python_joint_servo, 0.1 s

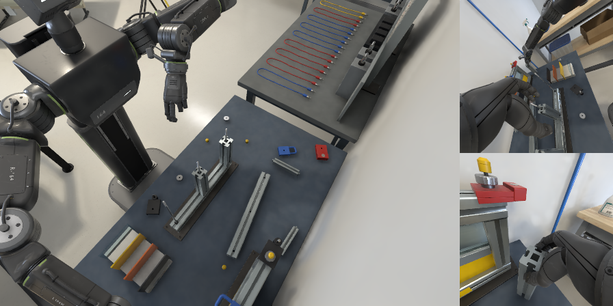R joints 82 49 -106 53 61 -33 98, 701 -474 155, 42 26 -87, 52 -85 0, 33, tips 12 15 104, 19 61 105, 5 61 105, -8 34 52, -18 33 47. L joints 120 52 -92 135 102 -58 28, 354 55 392, 0 0 -100, -49 87 0, 54, tips 13 -6 105, 20 -73 105, 6 -73 105, -9 -34 55, -18 -33 50. Torso joints 721. Base. Camera 752 -269 965, -26 44 -86, 83 55 2
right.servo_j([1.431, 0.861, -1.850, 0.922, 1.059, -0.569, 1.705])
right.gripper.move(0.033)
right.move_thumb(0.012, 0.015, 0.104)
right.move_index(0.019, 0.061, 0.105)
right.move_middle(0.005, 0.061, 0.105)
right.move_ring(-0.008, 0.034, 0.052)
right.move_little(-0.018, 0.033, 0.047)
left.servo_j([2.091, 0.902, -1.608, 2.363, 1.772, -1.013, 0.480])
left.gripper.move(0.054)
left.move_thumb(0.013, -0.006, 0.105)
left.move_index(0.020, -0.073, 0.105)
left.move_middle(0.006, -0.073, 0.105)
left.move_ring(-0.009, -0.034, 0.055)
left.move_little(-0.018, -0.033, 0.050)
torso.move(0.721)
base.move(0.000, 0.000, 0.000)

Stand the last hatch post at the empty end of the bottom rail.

right.servo_j([1.528, 1.007, -1.840, 1.230, 0.991, -0.657, 1.712])
right.gripper.move(0.018)
right.move_thumb(0.014, 0.032, 0.101)
right.move_index(0.019, 0.053, 0.104)
right.move_middle(0.004, 0.052, 0.103)
right.move_ring(-0.008, 0.034, 0.050)
right.move_little(-0.017, 0.033, 0.046)
left.servo_j([2.092, 0.903, -1.608, 2.365, 1.772, -1.013, 0.482])
left.move_thumb(0.012, -0.005, 0.105)
left.move_index(0.020, -0.072, 0.105)
left.move_middle(0.006, -0.072, 0.105)
